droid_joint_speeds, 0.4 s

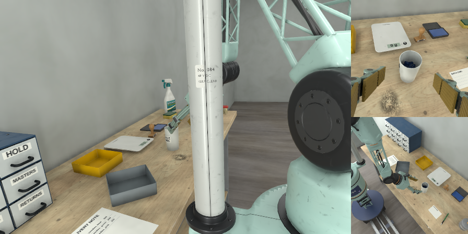R joints -33 36 139 145 40 4, 552 491 1036, 29 63 -72, 91 -42 0, 117. Torso joints 219. Camera -354 114 1352, 88 39 -27, 39 -92 -7

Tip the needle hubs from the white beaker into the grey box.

[-0.08, 0.20, -0.15, 0.12, 0.04, -0.05, 0.37, 0.000]
